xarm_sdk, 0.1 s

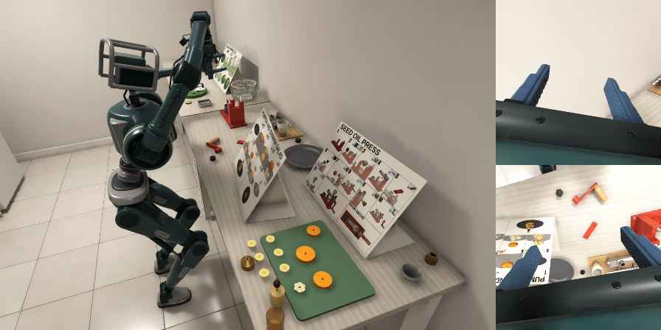R 351 27 405, 0 0 -100, 0 100 0, 110. L 532 509 315, 94 -30 14, -8 -63 -77, 76. Base. Camera 136 -1282 785, 23 80 -55, 95 -30 -5
right.set_servo_cartesian([351.2, 27.2, 405.5, 180.0, 0.0, 180.0])
right.set_gripper_position(850)
left.set_servo_cartesian([531.8, 509.0, 314.6, -79.7, -38.5, -113.9])
left.set_gripper_position(589)
base.move(0.0, 0.0, 0.0)

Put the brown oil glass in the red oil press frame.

right.set_servo_cartesian([351.3, 26.9, 405.4, 180.0, 0.0, 180.0])
left.set_servo_cartesian([545.5, 513.8, 306.3, -72.8, -57.4, -115.0])
